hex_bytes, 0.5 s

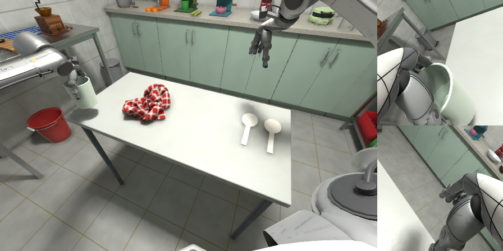R 263 254 615, 0 100 0, -2 0 100, 104, tips 9 -10 133, 25 112 135, 7 113 135, -11 113 131. L -459 387 604, 0 100 0, 23 -1 -97, 96, tips 10 4 133, 26 -114 134, 8 -102 136, -10 -101 132. Head -21 45. Camera 524, 0 71 70, 100 0 0

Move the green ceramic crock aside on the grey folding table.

80080080080080080000080080080080080080080080080080080080072F7609A480080080036E8008008007F880C8047FF7EC80580F8047FF800800
